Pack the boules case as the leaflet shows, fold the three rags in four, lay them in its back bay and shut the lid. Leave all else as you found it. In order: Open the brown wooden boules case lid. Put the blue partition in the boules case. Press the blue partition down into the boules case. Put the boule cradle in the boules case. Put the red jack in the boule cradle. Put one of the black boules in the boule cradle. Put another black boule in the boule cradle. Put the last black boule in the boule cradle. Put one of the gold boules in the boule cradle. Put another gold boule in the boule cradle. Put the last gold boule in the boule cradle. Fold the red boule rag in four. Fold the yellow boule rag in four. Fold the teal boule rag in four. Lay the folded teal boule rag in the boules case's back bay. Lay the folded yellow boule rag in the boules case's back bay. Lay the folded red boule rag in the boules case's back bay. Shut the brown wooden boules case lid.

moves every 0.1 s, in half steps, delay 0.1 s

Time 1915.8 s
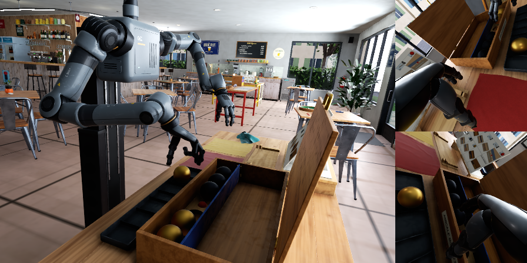C516 R495589463500599489595503530089t516494624i528599624m506599625r487540566e386548464 L538574564501600499454502589090t517506624i528400625m506400625r487460566e491474650

R490516591508512497500t500499500i500501500m500501500
R492516590508514497500m500501500
R496516589508514499500t501499500i500501500m500502500
R497520586508512499500e488500555
R498526577508510497500m500501500e490496548
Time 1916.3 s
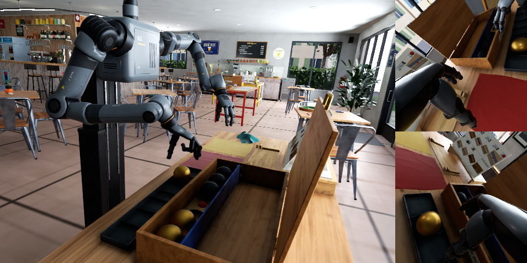C516 R493593488501600496598500518092t517493623i529601624m506601625r487540566e382549481 L538574564501600499454502589090t517506624i528400625m506400625r487460566e491474650

R498536558506508498500e495496491
R498544537504504501500e510496409
R500554513e515496407
R501558497502500499500e513498455
R499556496e507500485
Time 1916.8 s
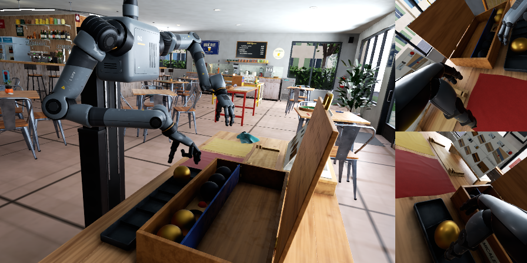C516 R493606496501600499599499514092t517493623i529601624m506601625r487540566e383549470 L538574564501600499454501589090t517506624i528400625m506400625r487460566e491474650

R499546503e501504515
R499538504e491508586
R498532501498502501500e490506601
R497526499498502501500e497502556
R499518498e502502512
